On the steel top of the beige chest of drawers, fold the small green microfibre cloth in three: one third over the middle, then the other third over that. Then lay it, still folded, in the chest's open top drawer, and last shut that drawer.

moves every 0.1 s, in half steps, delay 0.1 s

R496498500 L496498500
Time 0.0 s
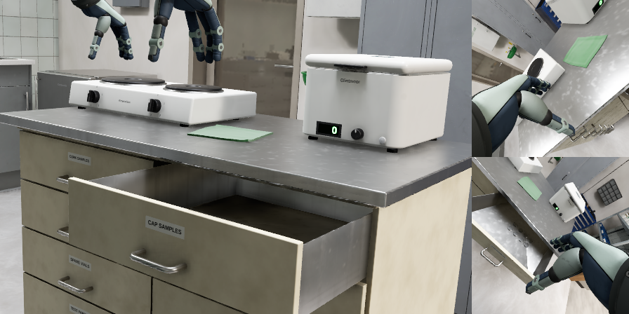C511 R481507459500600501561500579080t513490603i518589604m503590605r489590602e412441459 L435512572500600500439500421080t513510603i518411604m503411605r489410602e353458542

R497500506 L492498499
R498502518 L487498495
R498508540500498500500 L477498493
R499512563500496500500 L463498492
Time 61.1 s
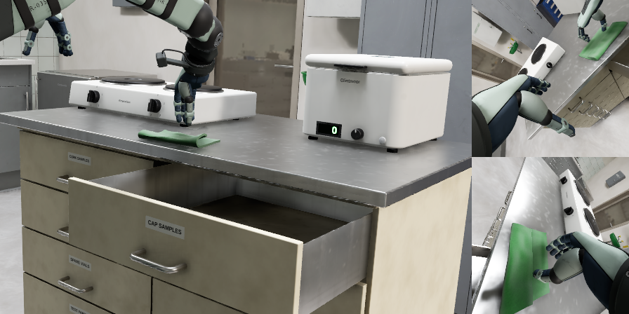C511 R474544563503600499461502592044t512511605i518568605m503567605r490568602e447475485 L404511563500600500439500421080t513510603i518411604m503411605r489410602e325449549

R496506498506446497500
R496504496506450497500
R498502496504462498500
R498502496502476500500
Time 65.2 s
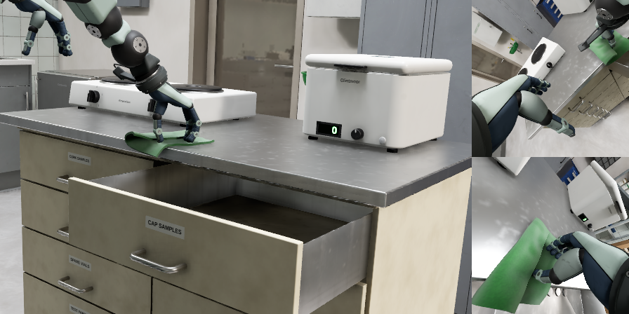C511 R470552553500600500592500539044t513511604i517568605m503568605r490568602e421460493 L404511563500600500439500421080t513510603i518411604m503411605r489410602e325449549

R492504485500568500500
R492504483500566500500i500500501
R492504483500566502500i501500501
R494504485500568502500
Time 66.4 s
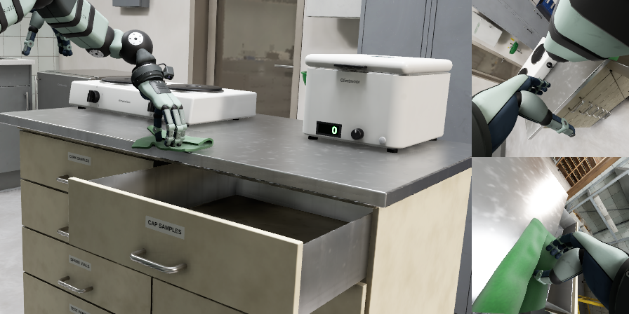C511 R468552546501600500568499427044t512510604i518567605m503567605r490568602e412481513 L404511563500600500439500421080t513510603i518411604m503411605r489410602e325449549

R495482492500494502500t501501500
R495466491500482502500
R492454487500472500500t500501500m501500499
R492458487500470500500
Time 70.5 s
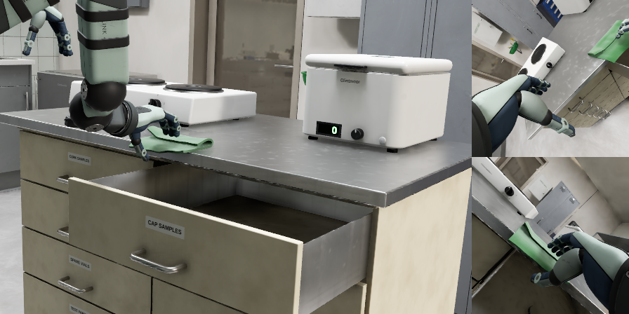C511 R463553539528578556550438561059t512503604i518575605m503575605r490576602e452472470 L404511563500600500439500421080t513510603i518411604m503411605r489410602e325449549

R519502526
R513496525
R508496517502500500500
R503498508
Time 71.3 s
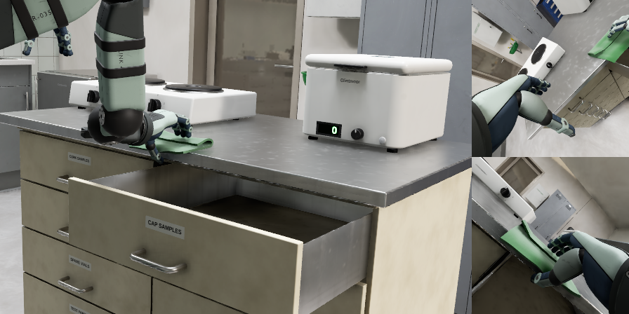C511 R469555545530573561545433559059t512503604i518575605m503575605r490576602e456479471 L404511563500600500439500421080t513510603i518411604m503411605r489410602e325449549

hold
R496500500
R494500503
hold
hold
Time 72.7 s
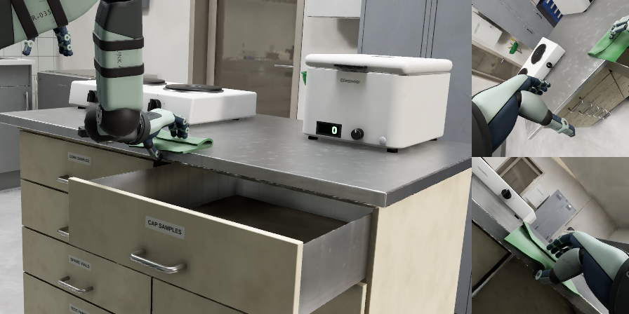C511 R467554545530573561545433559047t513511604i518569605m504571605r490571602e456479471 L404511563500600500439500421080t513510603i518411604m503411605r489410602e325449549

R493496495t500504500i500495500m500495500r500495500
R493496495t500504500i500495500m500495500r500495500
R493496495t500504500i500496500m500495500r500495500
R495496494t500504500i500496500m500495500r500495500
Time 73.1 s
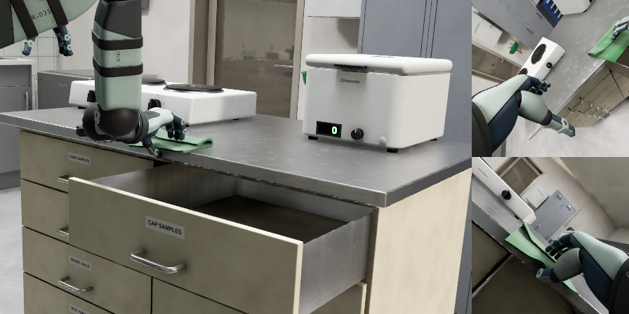C511 R467553544530574561545433559037t513514604i518563605m504565605r490564602e456479471 L404511563500600500439500421080t513510603i518411604m503411605r489410602e325449549

R495496494i500496500m500495500r500495500
Rt500503500i500496500m500495500r500495500
R494496497t500503500i500496500m500495500r500495500
R493496495t500504500i500496500m500495500r500495500
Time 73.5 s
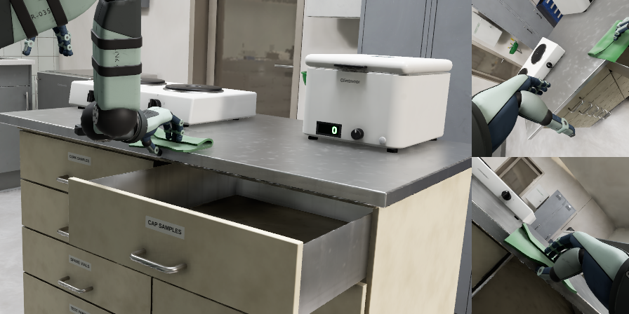C511 R466553544530574561545433559028t513518604i518558605m504559605r490558602e456478470 L404511563500600500439500421080t513510603i518411604m503411605r489410602e325449549

R493496495i500496500m500495500r500496500
R495496494t500504500i500496500m500495500r500495500
R495496494t500504500i500496500m500495500r500495500
R493496495t500504500i500496500m500495500r500494500
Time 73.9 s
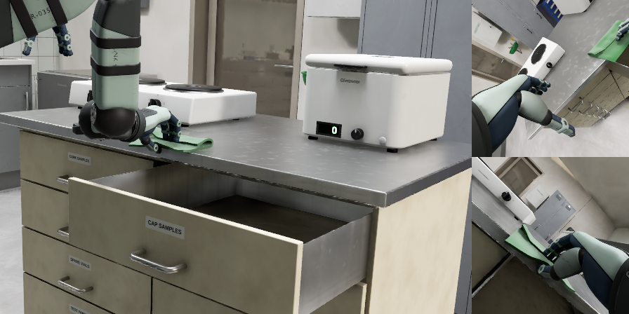C511 R466552543530574561545433559018t513522604i518553605m504553605r490553602e456478470 L404511563500600500439500421080t513510603i518411604m503411605r489410602e325449549

R494496497t499504500i500496500m500495500r500494500
R494496497t499504500i500496500m500495500r500494500
R496496496498500502500t500504500i500496500m500495500r500494500
R494494499494500503500t500504500i500495500m500495500r500494500
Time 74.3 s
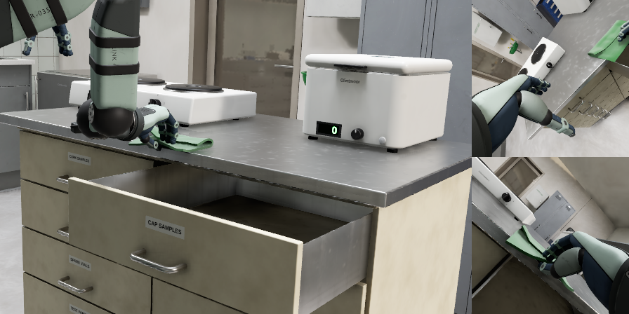C511 R465552542529574561546433559008t512527604i518549605m504547605r490545603e456478470 L404511563500600500439500421080t513510603i518411604m503411605r489410602e325449549

R494492505487498508500t500504500i500495500m500495500r500494500e458436505
R499488506481500510500t500504500i500495500m500495500e433416512
R507482505477504513500t500505500i500495499m500495499e421416515
R511478509470506517500t500506500i500494499
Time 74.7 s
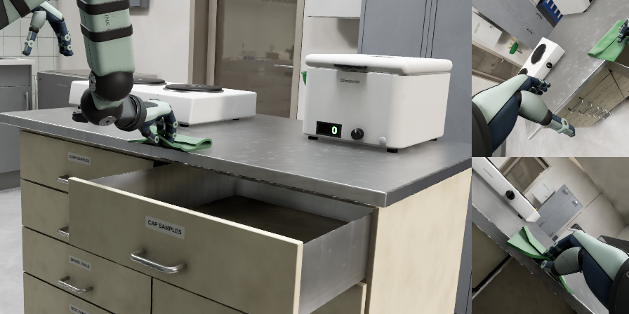C511 R465550543525581553548442566001t512530605i518544606m504542606r490539603e448466470 L404511563500600500439500421080t513510603i518411604m503411605r489410602e325448549

R518474514460508521500t500507499m500496499
R520476518452508523500t501512496i499494498m500496498
R521478524450506524500t503526488i498486494m501491495
R521484528449504526500t505538479i497479489m502487493
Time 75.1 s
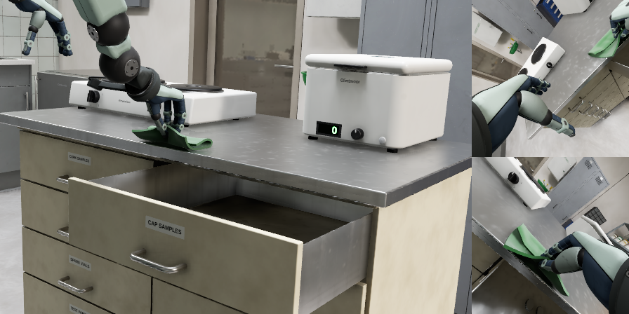C511 R468546546512596526558472577000t512530605i518542605m503540606r490539603e432453473 L404511563500600500439500421080t513510603i518411604m503411605r489410602e325449549

R521492530449504528500t506539477i497478488m501487492
R521498530451502532500
R521504530453500533500t506539477
R519510528457500533500
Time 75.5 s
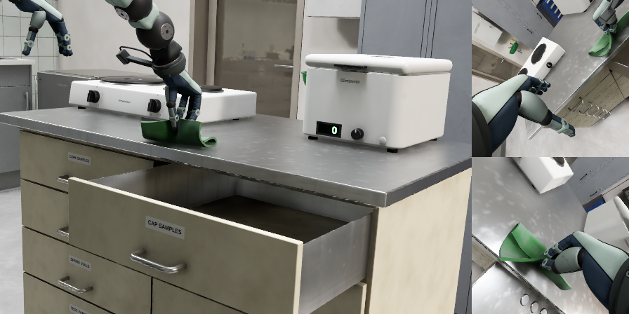C511 R473545552491599490561513578000t512532605i518541605m504540606r490539603e429456482 L404511563500600500439500421080t513510603i518411604m503411605r489410602e325449549

R517512524459500531500
R512510519468500524500
R507508511480498516500
R502504504491500507500
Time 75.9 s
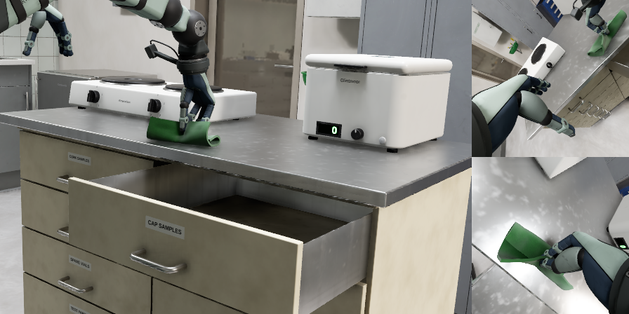C511 R476548556472589464555545571000t512532605i518541605m504540606r490539603e434472496 L404511563500600500439500421080t513510603i518411604m503411605r489410602e325449549

R500500498496500502500
hold
R498498498
hold
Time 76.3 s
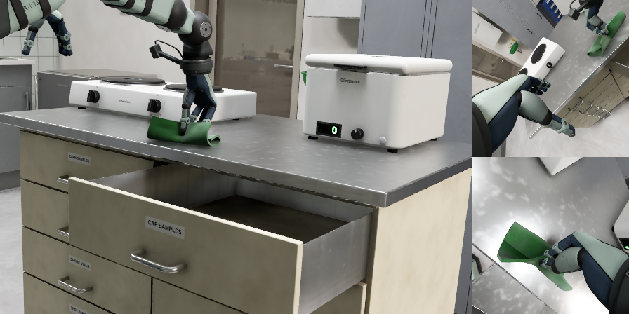C511 R476548557470587461553549569000t512532605i518541605m504540606r490539603e435476498 L404511563500600500439500421080t513510603i518411604m503411605r489410602e324448549

hold
hold
R500498498
hold
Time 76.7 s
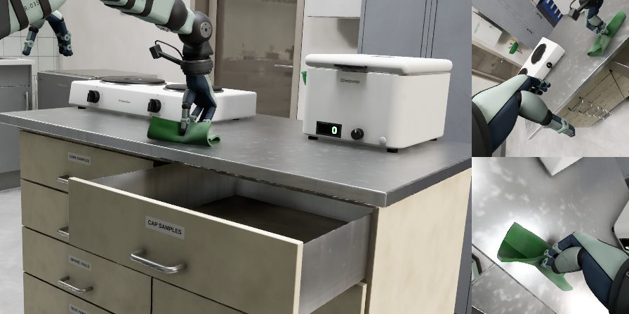C511 R476548557470587461553549569000t512532605i518541605m504540606r490539603e435476498 L404511563500600500439500421080t513510603i518411604m503411605r489410602e324449549

hold
hold
R498498498504498498500t506537478i497480489m501488493
R498498500508498495500t504526487i498489494m500495496r499505500
R498498500513496490500t501506497i499504499m500508500r500509500
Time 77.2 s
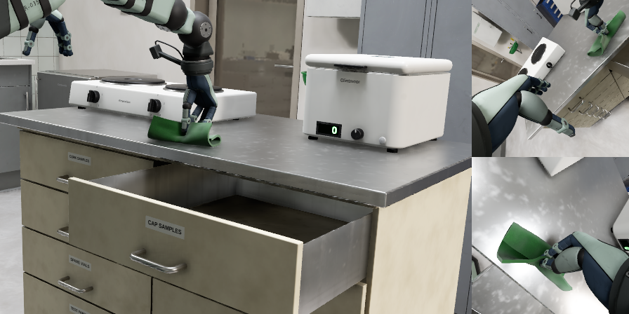C511 R477548557472588463553547571000t512532605i518541605m503540606r490539603e435476498 L404511563500600500439500421080t513510603i518411604m503411605r489410602e325449549

R498498502519494486500t501494499i500512500m500511500r500512500
R498496504522492483500t500492500i499512500m501513500r501508500
R498498504524492483500t501497501i499504501m500503500r500501500
R498498504523492485500t500498501i499501501m500501500r500501500
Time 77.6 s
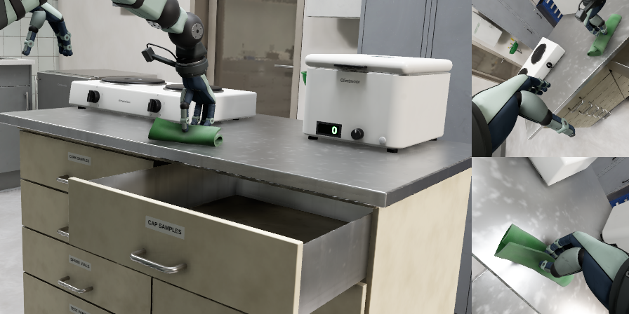C511 R477548558483595475554531579011t512528604i518552605m503552605r490550602e434470494 L404511563500600500439500421080t513510603i518411604m503411605r489410602e324448549

R498498504521492486500t500498500i500501500m500501500r500504500
R498498504519490488500t500494500i500505500m500506500r500508500
R498498504517490490500t500500499i500500499m500500499r500501500
R500498504515492490500t500498500i500502500m500502500r500502500
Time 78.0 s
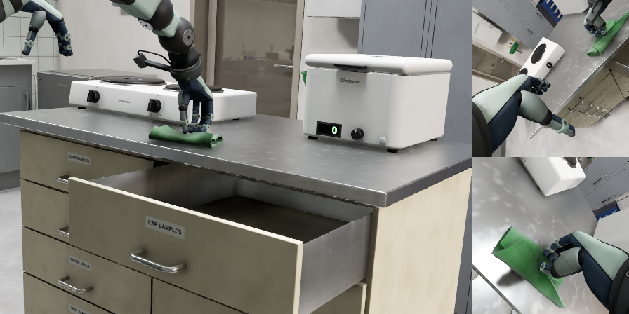C511 R477548560493599489551513585017t512525605i518554606m503554605r490554602e434465490 L404511563500600500439500421080t513510603i518411604m503411605r489410602e325449549

R498498504513492492500t500496500i500504500m500504500r500504500
R498498502511494495500t500493500i500507500m500507500r500508500
R498498500508496495500t500494500m500506500
hold
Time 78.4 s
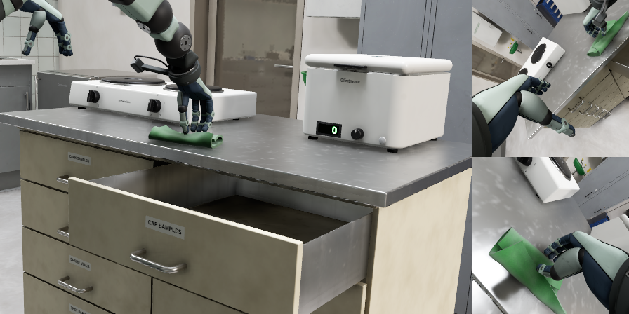C511 R478548561498600498547503588025t512521604i517558605m503558605r490559603e435463487 L404511563500600500439500421080t513510603i518411604m503411605r489410602e325449549

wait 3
R498498500
hold
R500496502502500500500
R500494504t500498500i500501500m500501500r500501500
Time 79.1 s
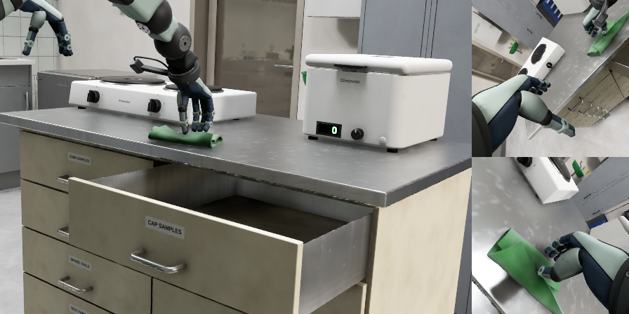C511 R478548562499600499546502589029t512519604i517560605m503561605r490561603e435463487 L404511563500600500439500421080t513510603i518411604m503411605r489410602e325449549

R500492504502500498500t500497500i500503500m500502500r500502500
R500488502t500499500i500501500m500501500r500501500
R500482500502498500500t500496500i500504500m500504500r500504500
R500478496502496500500
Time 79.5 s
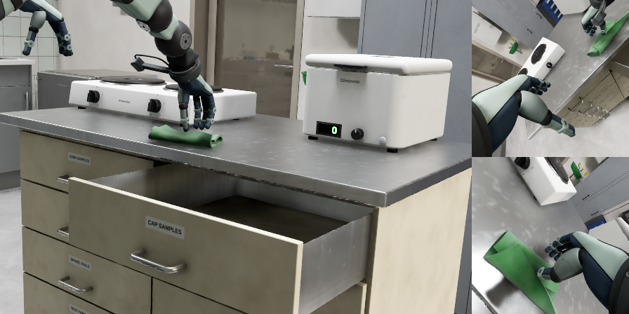C511 R478546562500600499546500589033t512517604i517562605m503562605r490563603e434463487 L404511563500600500439500421080t513510603i518411604m503411605r489410602e325449549

R499478494i500503500
R499480494500496500500
R498482496
R498488498
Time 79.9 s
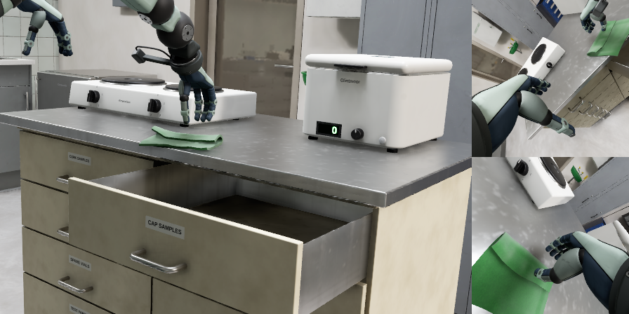C511 R479542562500600500543500590039t512514604i518565605m503565605r490566603e434461485 L404511563500600500439500421080t513510603i518411604m503411605r489410602e325449549

R498494498
hold
hold
hold
R495500494
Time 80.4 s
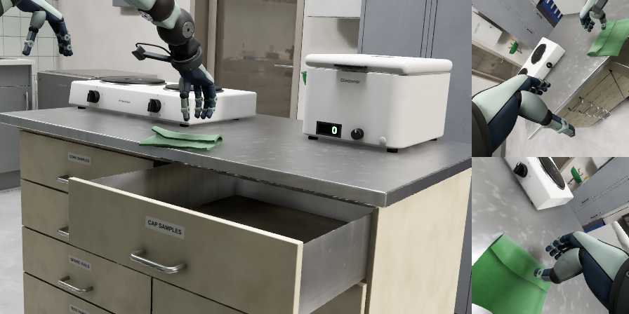C511 R479541562500600500543500590039t512513604i518565605m503565605r490566603e434461484 L404511563500600500439500421080t513510603i518411604m503411605r489410602e325449549

R491502489502498500500t501502500i500498500m500498500r500498500
R486504483504496498500t501504500m500499500r500497500
R481504478506496497500t501511498i500495499m500497499r500495500
R479506476506494497500t500502500i500498500m500497500r500497500
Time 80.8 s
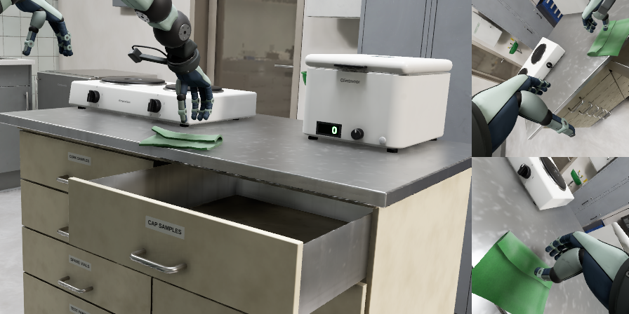C511 R477542559501600502542498591035t513516604i517564605m503564605r490564603e434460483 L404511563500600500439500421080t513510603i518411604m503411605r489410602e325449549

R477506474506494497500t500502500i500498500m500498500r500496500
R477506474508494497500t501512498i500492499m500496499r500497500
R477506474508494497500t500501500i500498500m500498500r500497500
R477508474506494497500t499502500i500496500m500496500r500495500
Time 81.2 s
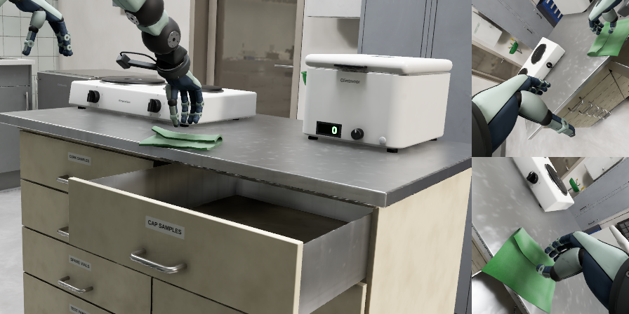C511 R472544554503600508537491592020t514526603i517557605m503560604r490559603e433456477 L404511563500600500439500421080t513510603i518411604m503411605r489410602e325449549

R479508474506496497500t499499502i500498501m500496501
R482512480506496497500m500496500
R486516485t500502500i500498500m500499500
R491522491502498500500t501511497i500493498m500496499
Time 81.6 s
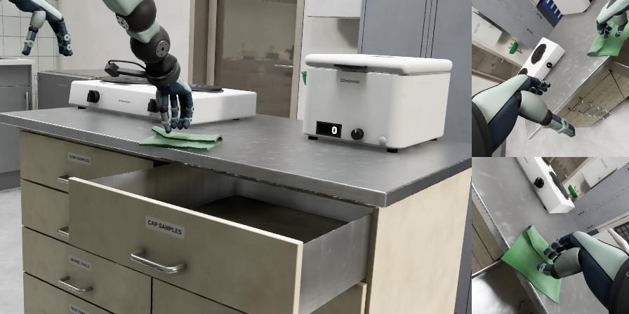C511 R469546550505599512534487593019t513524605i517555605m503556605r490555603e434455474 L404511563500600500439500421080t513510603i518411604m503411605r489410602e325449549

R495528494t500500499i500499500m500498500
R498526498t500498500
R498520500
R498510500
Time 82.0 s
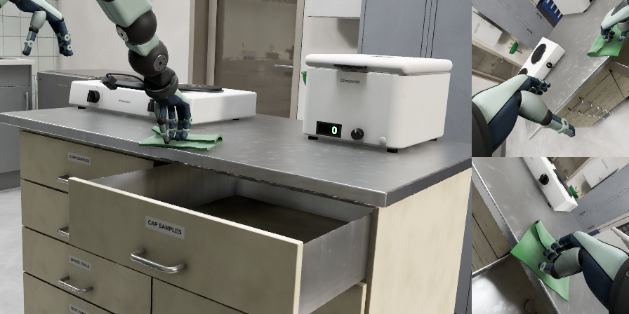C511 R468552549504599512534487593014t513527604i517554605m503554605r490555603e436457475 L404511563500600500439500421080t513510603i518411604m503411605r489410602e325449549

R498506498498500500500t500495501i500503500m500502500r500502500
R498508502496500500500t500494501m500503500r500503500
R498506504t500493501m500502500r500502500
R500506504496500502500t500490501i500504500m500504500r500504500
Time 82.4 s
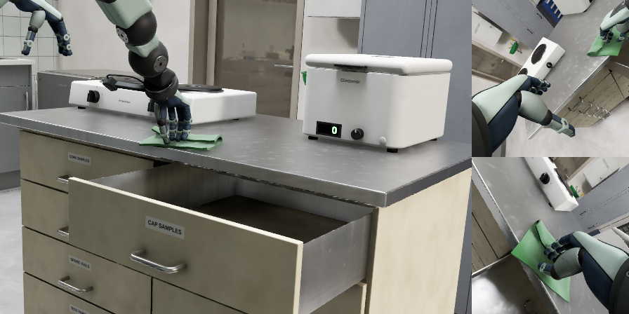C511 R468552550504599511534488593018t512525604i517556605m503556605r490557603e436457476 L404511563500600500439500421080t513510603i518411604m503411605r489410602e325449549

R500506502496500502500t501490501
R500508500t501490501
R498508498498500500500t501491501
Rt501491501
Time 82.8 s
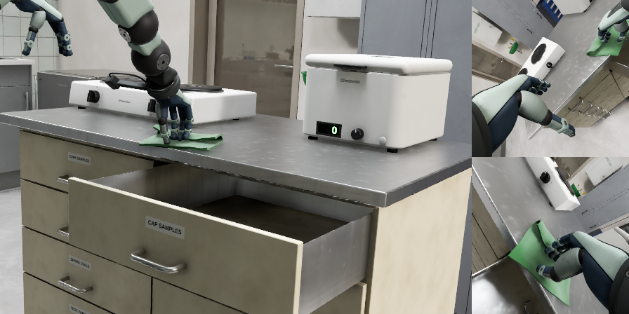C511 R469552551503599510534490594026t512520604i518560605m503559605r490560603e436458477 L404511563500600500439500421080t513510603i518411604m503411605r489410602e325449549

hold
R500508496
Rt501493502
Rt501500501i500498500m500499500r500497500
R498508496494500503500t501506499i500496499m500498499r500494500
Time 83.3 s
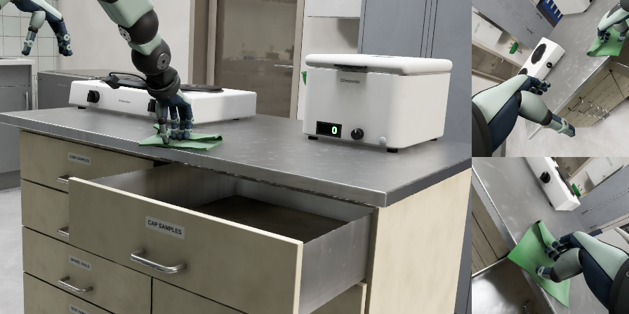C511 R469552551503600509534490594029t513518604i518560605m503560605r490560603e436458477 L404511563500600500439500421080t513510603i518411604m503411605r489410602e325449549

R498508496490500503500t501509498i500494499m500497499r500494500
R500506500487500506500t500506499i500496499m500498500r500495500
R500504502485502506500t500501500i500499500
R500502500487504506500
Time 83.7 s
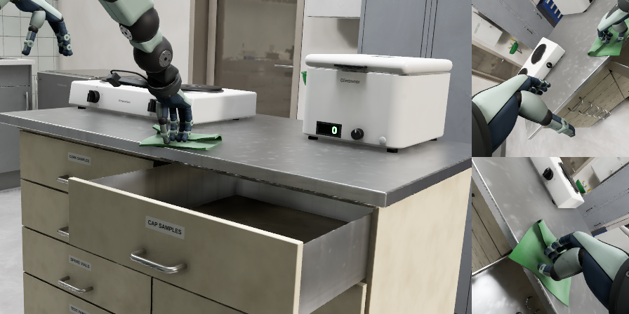C511 R469552550501600503534497594018t513525603i517555604m503557604r490554603e435458479 L404511563500600500439500421080t513510603i518411604m503411605r489410602e325449549

R500502496490510503500t500498501m500500501r500498500
R500504496496516500500t500498501
R501504494498522500500t500498501
R501504494498528500500r500499500
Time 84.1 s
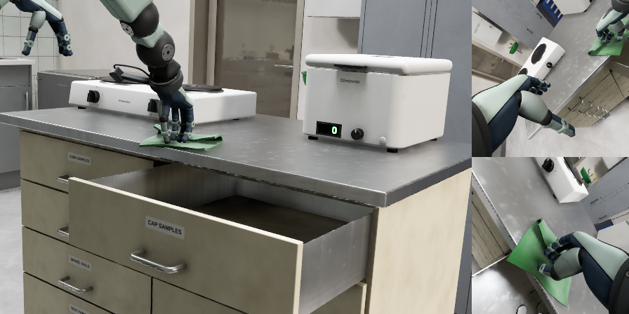C511 R469552551499600497540504592019t513524604i517554604m503556605r490552603e433458481 L404511563500600500439500421080t513510603i518411604m503411605r489410602e325449549

R501504494498530500500
R501504492500526500500m500500501r500499500
R499504488500522500500
R494504485498514500500
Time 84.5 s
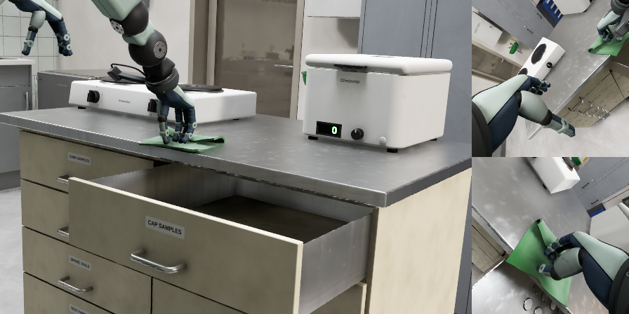C511 R469552550498600497557504582019t513523604i517554604m503555605r490551603e430457483 L404511563500600500439500421080t513510603i518411604m503411605r489410602e325449549

R490504483i500500501
R488504485498502502500
R489504487r500499500
R491504489i500499500m500499500
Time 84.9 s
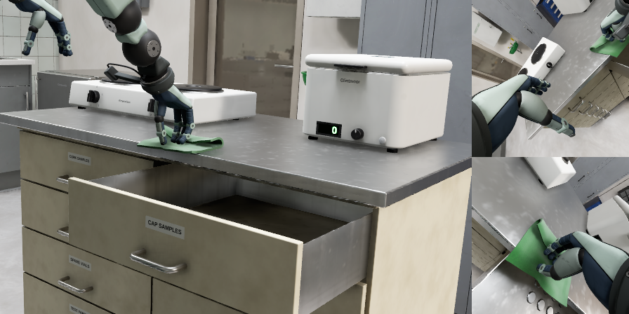C511 R468552547498600497562504578020t513523604i517555605m503555605r490550603e428455482 L404511563500600500439500421080t513510603i518411604m503411605r489410602e325449549

Rt500501500
R495498492
R493490491500502500500
R493482489502500498500r500499500
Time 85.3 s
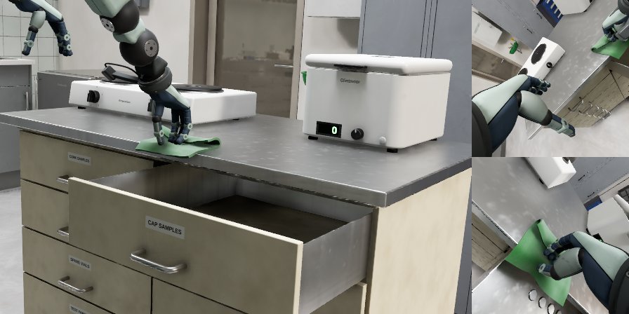C511 R467552546497600497562504578018t513523604i517554605m503554605r490550603e428455482 L404511563500600500439500421080t513510603i518411604m503411605r489410602e325449549

R493476489506500495500t500498500i500503500m500503500r500508500
R497476490511500493500t500495500i500506500m500506500r500508499
R501480492515498490500t500499500i500502500m500502500
R505484491517498490500t500497500i500504500m500503500r500506500
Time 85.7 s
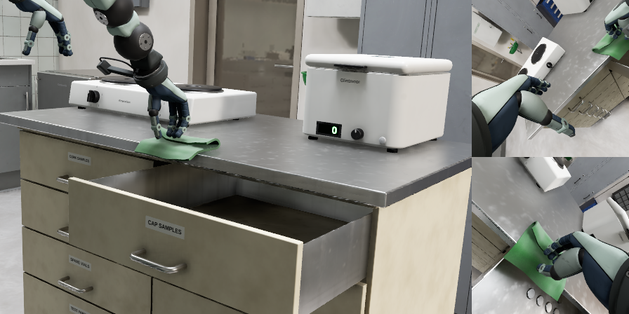C511 R466548544500600501562499578022t513522604i517556605m503557605r490555602e426452478 L404511563500600500439500421080t513510603i518411604m503411605r489410602e325449549

R505488491519498490500t500499500i500501500m500501500r500503500
R505488493519498490500t500495500i500505500m500505500r500506500
R504488496517498490500t500492500i500507500m500507500r500508500
R502490496513500490500t500490500i500510500m500510500r500510500
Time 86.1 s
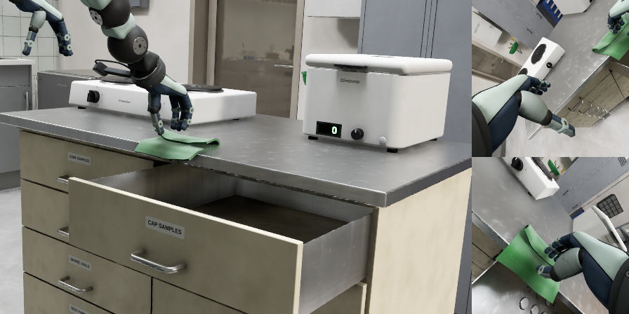C511 R468545543508599514560484578028t513519604i517560605m503560605r490560602e427450473 L404511563500600500439500421080t513510603i518411604m503411605r489410602e325449549

R502494496507500493500
R500498498504500498500m500504500
hold
hold
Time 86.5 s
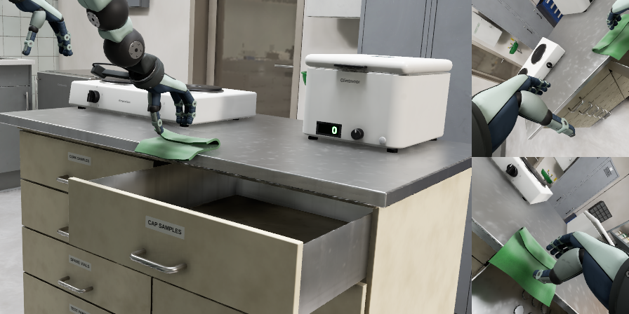C511 R469544543512597521559476577047t512510604i518569605m503569605r490570602e428450472 L404511563500600500439500421080t513510603i518411604m503411605r489410602e325449549

R498498498
hold
R496500496504500498500
R493502493508498495500t500499500i500501500m500501500r500501500
R490506485513498492500t500496500i500503500m500503500r500503500
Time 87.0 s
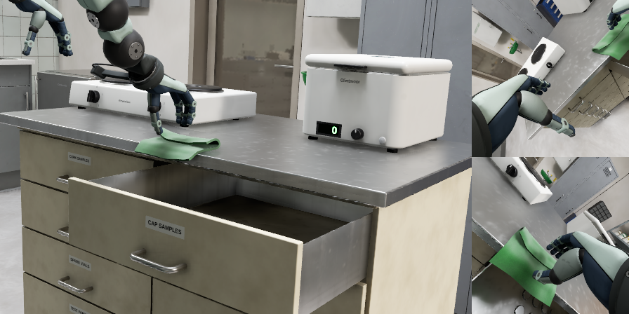C511 R469544543513597522559475576047t513509604i518570605m503569605r490570602e428450471 L404511563500600500439500421080t513510603i518411604m503411605r489410602e325449549

R490510481519498490500t500499500i500501500m500501500r500501500
R485512477523496489500t500496500i500503500m500504500r500504500
R483514478525496487500t500499500i500501500m500501500r500501500
R484518480527496487500t500495500i500505500m500505500r500504500
